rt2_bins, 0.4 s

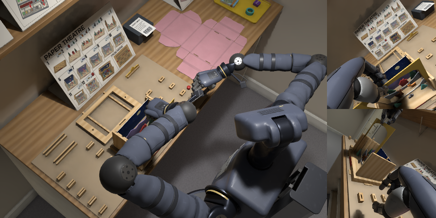R 400 -261 946, 20 37 -91, 44 79 42, 17, tips 14 24 124, 15 69 126, 6 43 74, -10 40 66, -21 39 60. L 423 1 1088, 6 -2 -100, -99 8 -6, 0, tips 15 -40 124, 24 -54 125, 6 -52 126, -10 -43 56, -22 -42 51. Base. Camera 83 539 2194, 27 -45 -85, -80 -60 7

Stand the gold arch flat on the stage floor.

0 128 128 128 128 128 128 209 128 128 128 128 128 128 128 128 128 128 128 128 128 128 128 128 129 124 129 128 128 255 128 128 128 128 128 128 128 128 128 128 128 128 128 128 128 128 128 128
